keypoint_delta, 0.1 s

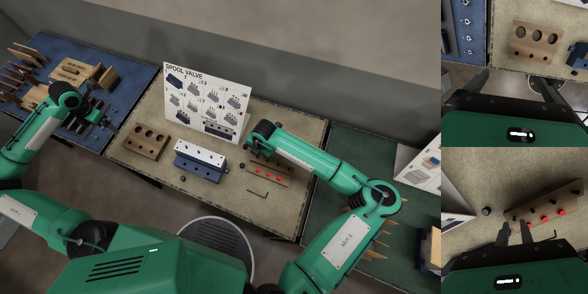R 108 854 329, 0 100 0, 78 0 -63, 24. L -531 710 411, 0 100 0, 91 0 -40, 110. Base. Camera 942, -6 92 39, 100 7 0

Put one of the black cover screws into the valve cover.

R500502500 L500500500 B500500500
